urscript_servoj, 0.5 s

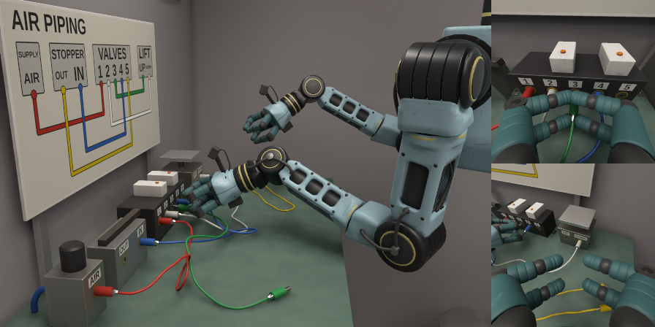R joints 42 9 -28 86 49 -67 68, 624 12 153, 48 66 -57, 81 -59 0, 22, tips 19 -19 109, 19 19 109, -19 19 109, -19 -19 109. L joints 1 -9 -5 107 -52 -57 134, 564 295 56, 74 54 -41, 59 -81 0, 0, tips 19 3 109, 19 -6 110, -19 -9 111, -19 10 110. Torso joints 706. Base. Camera -128 888 380, 63 -73 -25, -76 -65 0
servoj([0.7259, 0.1656, -0.4968, 1.5074, 0.8492, -1.1660, 1.1937]) # right
rq_move(205) # right
set_thumb([0.019, -0.019, 0.109]) # right
set_index([0.019, 0.019, 0.109]) # right
set_middle([-0.019, 0.019, 0.109]) # right
set_ring([-0.019, -0.019, 0.109]) # right
servoj([0.0166, -0.1514, -0.0869, 1.8762, -0.9001, -0.9944, 2.3450]) # left
rq_move(255) # left
set_thumb([0.019, 0.003, 0.109]) # left
set_index([0.019, -0.006, 0.110]) # left
set_middle([-0.019, -0.009, 0.111]) # left
set_ring([-0.019, 0.010, 0.110]) # left
set_torso([0.706])
set_base([0.000, 0.000, 0.0000])

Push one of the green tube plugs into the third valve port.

servoj([0.7281, 0.1638, -0.4972, 1.5014, 0.8500, -1.1647, 1.1914]) # right
rq_move(206) # right
set_middle([-0.019, 0.020, 0.109]) # right
servoj([0.0592, -0.1402, -0.0627, 1.8372, -0.8739, -0.9861, 2.3322]) # left
set_thumb([0.019, -0.009, 0.097]) # left
set_index([0.019, 0.014, 0.089]) # left
set_middle([-0.019, 0.012, 0.089]) # left
set_ring([-0.019, -0.010, 0.091]) # left
set_base([0.000, 0.000, -0.0001])
